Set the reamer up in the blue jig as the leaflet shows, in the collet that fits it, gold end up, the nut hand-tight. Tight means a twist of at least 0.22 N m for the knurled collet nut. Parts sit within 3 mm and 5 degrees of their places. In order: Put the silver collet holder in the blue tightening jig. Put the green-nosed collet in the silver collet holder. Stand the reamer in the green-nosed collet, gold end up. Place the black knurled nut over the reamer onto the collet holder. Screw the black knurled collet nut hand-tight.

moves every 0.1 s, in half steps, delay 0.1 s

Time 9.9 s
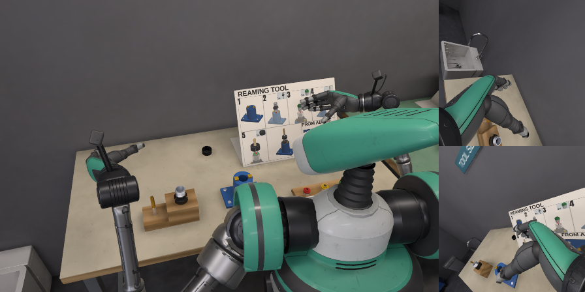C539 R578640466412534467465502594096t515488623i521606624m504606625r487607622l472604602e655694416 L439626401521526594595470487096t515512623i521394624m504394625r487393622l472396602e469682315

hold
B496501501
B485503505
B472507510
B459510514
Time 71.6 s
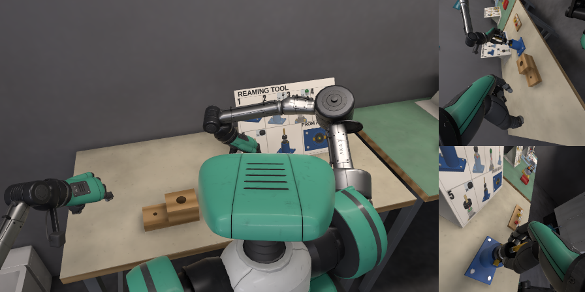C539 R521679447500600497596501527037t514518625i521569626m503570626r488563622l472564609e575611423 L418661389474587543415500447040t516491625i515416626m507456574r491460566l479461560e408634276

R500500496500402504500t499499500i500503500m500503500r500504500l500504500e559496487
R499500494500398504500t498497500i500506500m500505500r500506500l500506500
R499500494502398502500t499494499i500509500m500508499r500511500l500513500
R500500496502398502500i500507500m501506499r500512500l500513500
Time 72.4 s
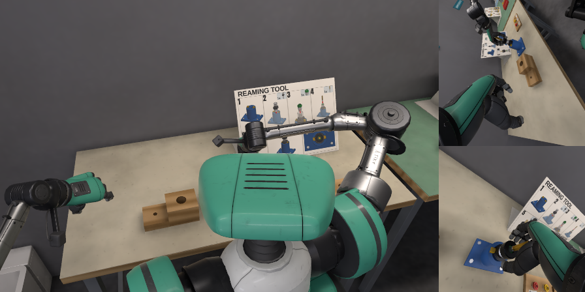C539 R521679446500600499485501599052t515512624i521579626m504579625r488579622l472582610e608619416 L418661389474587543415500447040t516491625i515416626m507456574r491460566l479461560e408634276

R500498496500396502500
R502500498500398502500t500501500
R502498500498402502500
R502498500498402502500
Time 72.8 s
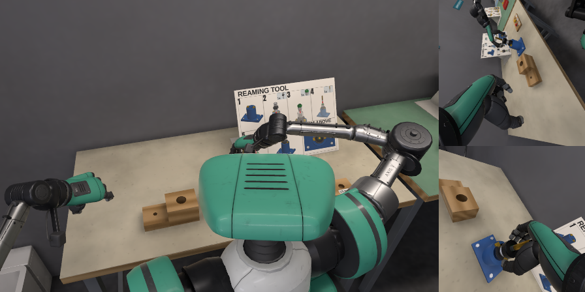C539 R521679445501600500422501562051t515514624i521579626m504579625r488580622l472582610e622631410 L418661389474587543415500447040t516491625i515416626m507456574r491460566l479461560e408634276

R502498502498402504500
R502498502498400504500
R502498502498398502500
R502498502498398502500
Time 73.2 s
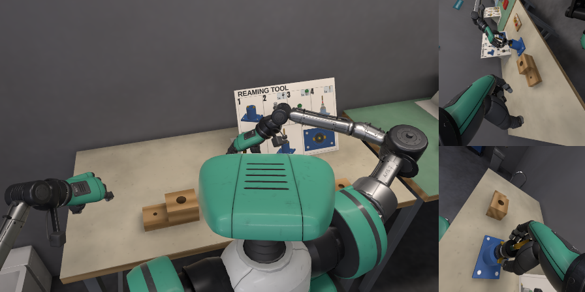C539 R522679445501600501400501495050t515514624i521579626m504579625r488580622l472582610e622634411 L418661389474587543415500447040t516491625i515416626m507456574r491460566l479461560e408634276

R502498502496398502500
R500496502496396502500
R500496502498396500500e417488546
R500496502498398500500
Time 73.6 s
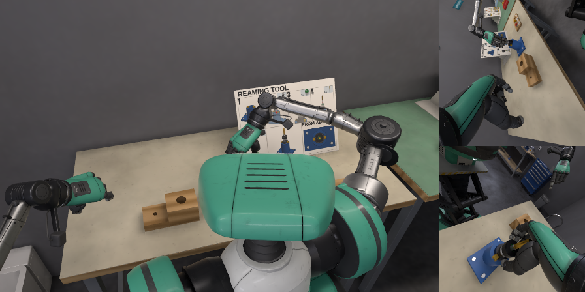C539 R522679446500600500430500428050t515514624i521579626m504579625r488580622l472582610e609634420 L418661389474587543415500447040t516491625i515416626m507456574r491460566l479461560e408634276

R500496502498400500500
R500498500498412500500e426486525
R500498502498428500500
R500496502500456498500
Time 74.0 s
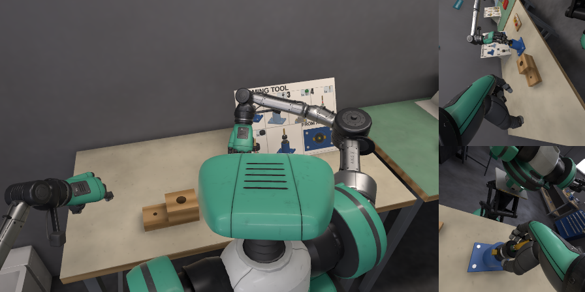C539 R522679446499600500491500400050t515514624i521579626m504579625r488580622l472582610e592632427 L418661389474587542415500447040t516491625i515416626m507456574r491460566l479461560e408634276

R500500500500482498500
hold
hold
hold
R496498498t500502500i500498500m500499500r500498500
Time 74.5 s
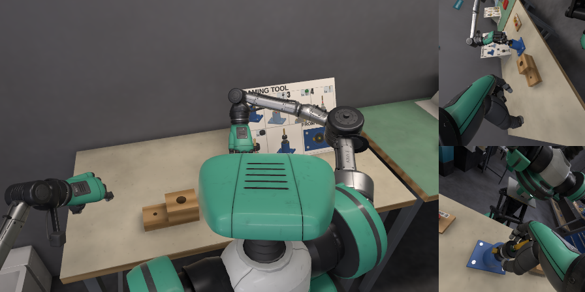C539 R522679446500600500505500400050t515514624i521579626m504579625r488580622l472582610e588631428 L418661389474587542415500447040t516491625i515416626m507456574r491460566l479461560e408634276

R492498497500504500500t500507500i500492500m500493500r500493500l500494500
R494498499500526500500t500512500i500488500m500488500r500488500l500490500e514494496
R500500498500552500500t500501500i500498500m500498500r500494500l500493500
R504500498502576500500t500505499i500498499m500501500r500496500l501495500
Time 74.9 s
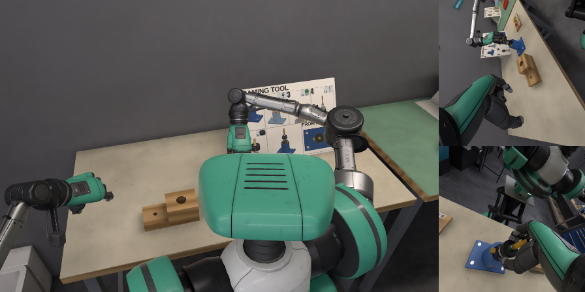C539 R521679446500600500497500400038t515520624i521573626m504573625r488573622l472576610e588630428 L418661389474587543415500447040t516491625i515416626m507456574r491460566l479461560e408634276

R504502498502594500500t502513497i500494498m500501499e579504471
R504500498500602500500t502522495i500490498m500496499
R502500498500604500500t502519496i499490498
R500500496502606500500t503519496i499487498m500494499r500498500l500498500e585510450
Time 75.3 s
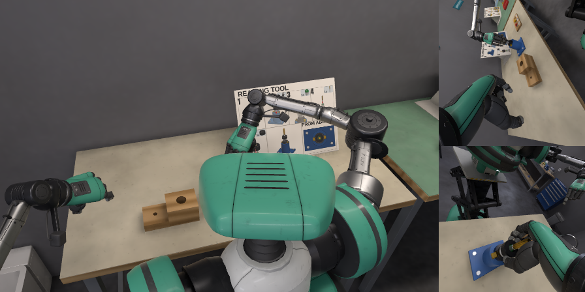C539 R522679446501600500438501422035t514523624i522573625m504574625r488570622l473572610e604631423 L418661389474587543415500447040t516491625i515416626m507456574r491460566l479461560e408634276

R500500496502606500500i499486497m500493498
R498502496502604502500t504519495
R498502498502604500500e550508458
R498502500502600500500
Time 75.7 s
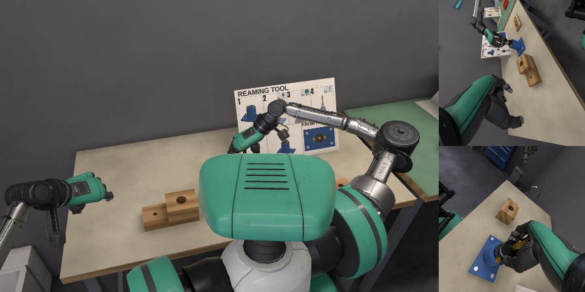C539 R522679445501600500401501488034t513523624i522572625m504573625r488568622l473570610e619634413 L418661389474587543415500447040t516491625i515416626m507456574r491460566l479461560e408634276

R498502500502598500500
R498502500502598500500
R498502502502598498500
R498500502502600498500
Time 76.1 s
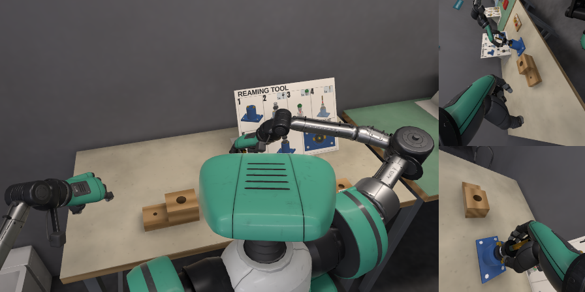C539 R521679445500600499418500557034t514523624i522572625m504572625r488568622l473570610e624634409 L418661389474587543415500447040t516491625i515416626m507456574r491460566l479461560e408634276

R498500504504604498500
R498500504504606498500
R501498506504606496500e406436541
R501498506502606496500
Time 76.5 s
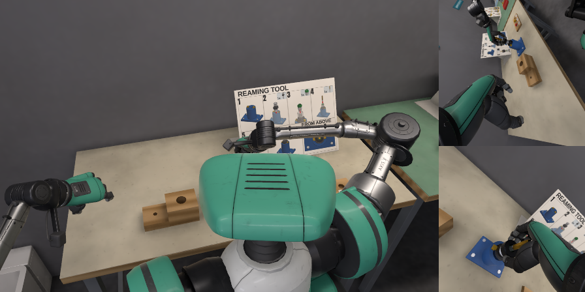C539 R521679445499600499478500598034t515523624i522572625m504572625r488568622l473570610e613626415 L418661388474587543415500447040t516491625i515416626m507456574r491460566l479461560e408634276

R501498506502606496500i499488497m501496499e395446528
R503498506502604496500
R505496506504604496500e406478519
R505498506502604496500e412476508
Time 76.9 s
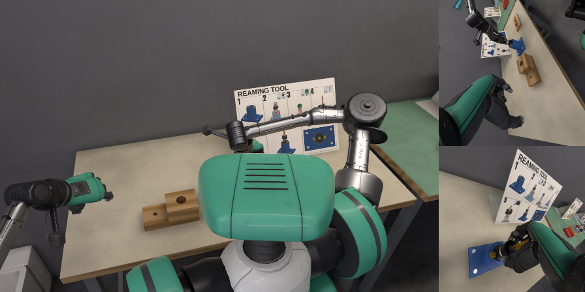C539 R521679446499600499552501585034t514522624i522571625m504572625r488568622l473570610e592615421 L418661388474587543415500447040t516491625i515416626m507456574r491460566l479461560e408634276

R505498506502604498500e419468497
R505496506502594498500e437476495
R504496504502576498500e451482494
R504496504500546498500t505521495
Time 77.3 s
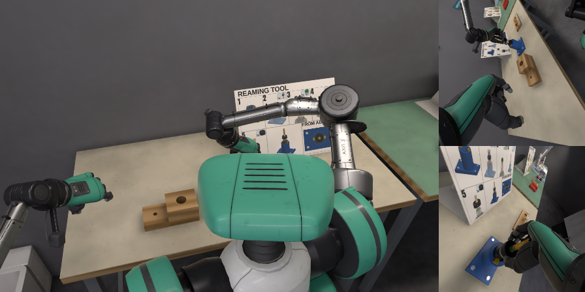C539 R521679446499600500596501528034t513522624i522571625m504572625r488568622l473570610e577610422 L418661388474587543415500447040t516491625i515416626m507456574r491460566l479461560e408634276

R504496504500520498500
hold
hold
R502500500500500500500t506522495m500495499
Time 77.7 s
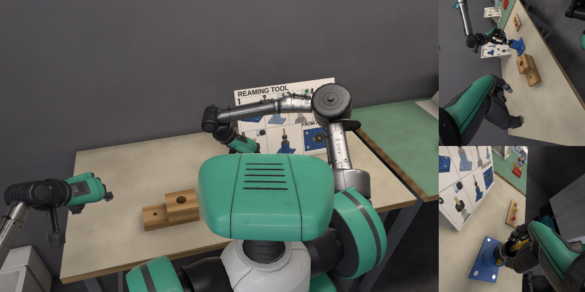C539 R521680446499600500600501507034t513522624i522571625m504572625r488568622l473570610e573609422 L418661389474587543415500447040t516491625i515416626m507456574r491460566l479461560e408634276

hold
hold
hold
R500500500500500500500
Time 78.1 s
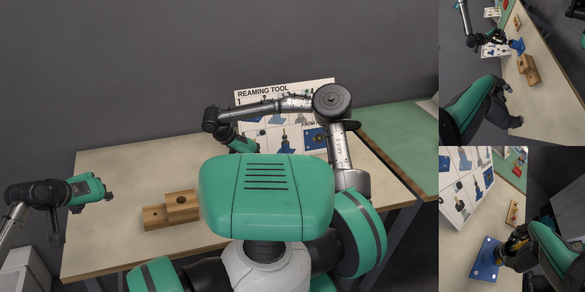C539 R521680446499600500600501507034t514522624i522571625m504572625r488568622l473570610e573609422 L418661389474587543415500447040t516491625i515416626m507456574r491460566l479461560e408634276

hold
hold
hold
R504498504500494498500t504518496i499489498m501496499
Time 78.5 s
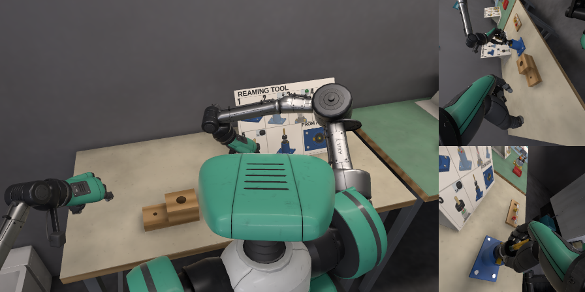C539 R521680446498600500600502507034t514523624i522572625m504572625r488568622l473570610e573609422 L418661389474587543415500447040t516491625i515416626m507456574r491460566l479461560e408634276

R507496505500484496500t502507499i499496500m500498500
R505496506498460498500t499500500i500501500m500501500
R502498504498436498500t499499500r500501500l500501500
R502500500498416500500t499499500i501503500m500502500r500503500l500503500e541490489
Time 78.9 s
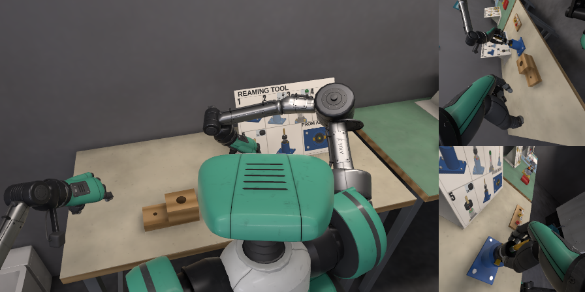C539 R521679447499600500596501527037t515521625i521572625m504573625r488568622l473570610e575609421 L418661389474587543415500447040t516491625i515416626m507456574r491460566l479461560e408634276

R502500498500404500500t499499500i500503500m500503500r500504500l500504500
R502500496500398500500t498497499i500505500m500505500r500506500l500506500
R501500494498396500500t498495499i500505500m500505500r500510500l500510500e583510482
R500500496498396500500t498496499i500504500e597536487
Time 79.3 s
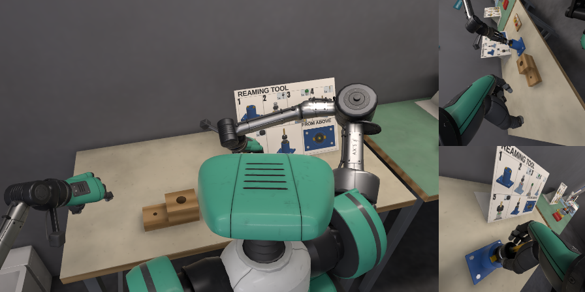C539 R521679446500600500556501583045t515516624i522576625m504577625r488573622l473575610e587608419 L418661389474587543415500447040t516491625i515416626m507456574r491460566l479461560e408634276

R500500496498398500500t500498500
R500502496498398500500i499501500
R500500496500396502500e600584474
R502500496500396502500
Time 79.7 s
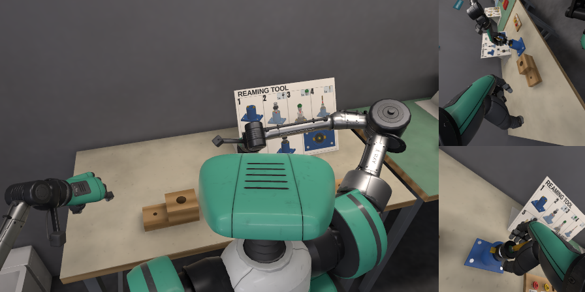C539 R521679446500600499485501599050t515514624i521579625m504579625r488580622l473582610e607617416 L418661389474587543415500447040t516491625i515416626m507456574r491460566l479461560e408634276

R504502498498398502500
R502500498498400502500
R502500500498400502500
R502500500498402502500
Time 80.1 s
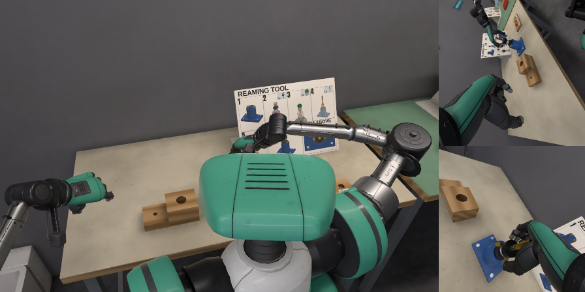C539 R521679445501600500422501563050t515514624i521579625m504579625r488580622l473582610e622632410 L418661389474587543415500447040t516491625i515416626m507456574r491460566l479461560e408634276

R502500500498402502500
R502498502498400504500
R502498502498398504500
R502498502498398502500
